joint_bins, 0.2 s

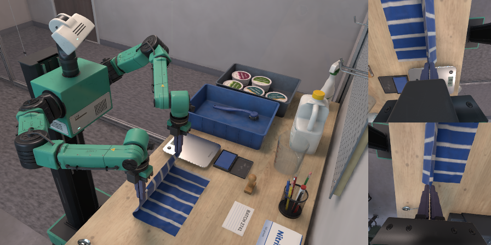R joints 104 44 -100 70 -80 93 -66, 514 -196 1019, 0 0 -100, 100 3 0, 3. L joints 126 15 -124 87 128 -73 -33, 508 60 1018, -1 0 -100, -100 -3 1, 2. Torso joints 760. Camera 936 -700 1807, -38 71 -60, 87 49 3

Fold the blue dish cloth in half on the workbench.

117 108 127 92 125 115 113 0 105 111 127 83 126 123 108 3 128
